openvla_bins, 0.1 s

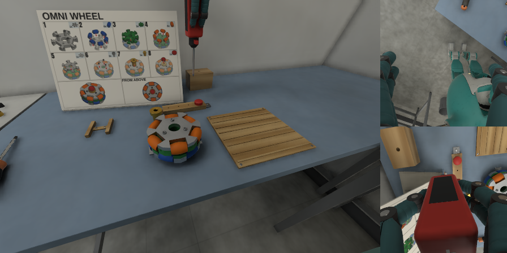R 12 -286 337, -1 76 65, 21 64 -74, 35, tips 0 -25 144, 12 26 147, -12 28 147. L -348 -104 -192, 0 76 65, 70 -47 54, 126, tips 0 75 145, 12 -74 147, -12 -74 147. Base. Head -46 41. Camera 248, 0 -76 -65

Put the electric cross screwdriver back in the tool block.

133 116 143 128 128 128 42 128 128 128 128 128 128 128 128 128 128 128 128 128 128 128 255 128 128 128 128 128 128 128 128 128 128 128 128 128 128
